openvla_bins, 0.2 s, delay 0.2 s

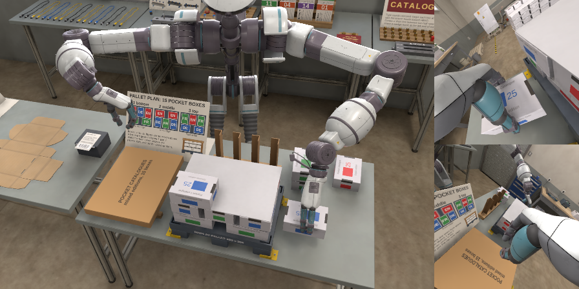R -368 -89 1536, 4 74 67, 99 8 -15, 20, tips 22 38 153, 30 78 155, 6 78 154. L 338 269 1472, 4 74 67, 21 -66 72, 106, tips 22 5 154, 30 -121 155, 5 -123 154. Base. Camera 2035, -5 -74 -67

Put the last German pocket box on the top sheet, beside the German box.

128 128 128 128 128 128 43 128 128 128 128 128 128 128 128 128 120 97 98 128 128 128 196 128 128 128 128 128 128 128 128 128 128 128 128
